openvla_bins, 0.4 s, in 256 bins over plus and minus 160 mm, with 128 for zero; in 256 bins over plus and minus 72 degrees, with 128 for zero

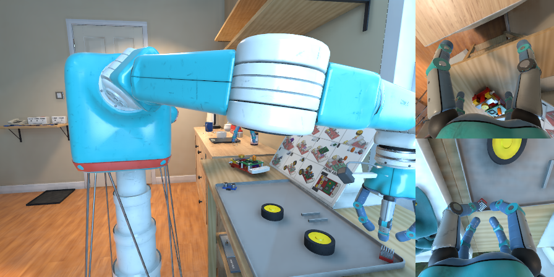R 331 169 402, 0 98 18, 70 -13 71, 29, tips 0 -21 123, 21 0 123, 0 21 124, -22 0 123. L 191 0 1131, 1 99 17, 85 -10 52, 126, tips 0 73 123, 72 0 123, 0 -73 123, -72 0 123. Base. Camera 1111, -1 -98 -17

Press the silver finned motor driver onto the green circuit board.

130 132 126 128 128 128 59 128 128 128 128 128 128 128 128 128 128 128 128 128 128 128 128 128 128 255 128 128 128 128 128 128 128 128 128 128 128 128 128 128 128
